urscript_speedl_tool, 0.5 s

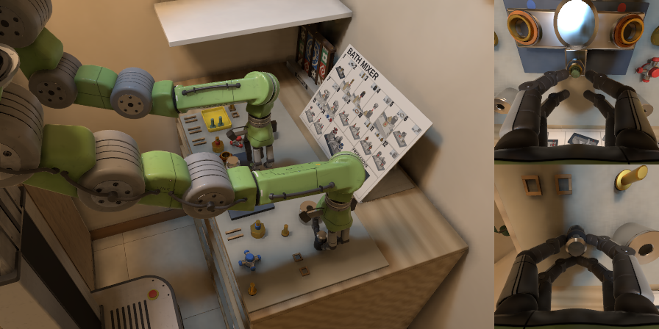R 208 858 562, 0 100 0, -32 0 95, 24, tips 18 -20 146, 18 20 146, -18 5 142, -18 -6 142. L 31 804 790, 0 100 0, -32 0 95, 23, tips 19 20 146, 18 -19 147, -18 -19 147, -18 20 146. Base. Camera 896, 0 72 69, 100 0 0

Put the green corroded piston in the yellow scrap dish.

speedl(in_tool([0.000, 0.000, 0.000, 0.00, 0.00, 0.00]), a=5) # right
rq_move(237) # right
set_thumb([0.000, 0.000, 0.000]) # right
set_index([0.000, 0.000, 0.000]) # right
set_middle([0.000, 0.000, 0.000]) # right
set_ring([0.000, 0.000, 0.000]) # right
speedl(in_tool([-0.001, 0.000, 0.009, 0.00, 0.00, 0.00]), a=5) # left
rq_move(241) # left
set_thumb([0.000, -0.014, 0.000]) # left
set_index([0.000, 0.004, -0.001]) # left
set_middle([0.000, 0.013, 0.000]) # left
set_ring([0.000, -0.013, 0.000]) # left
set_base([0.000, 0.000, 0.000])
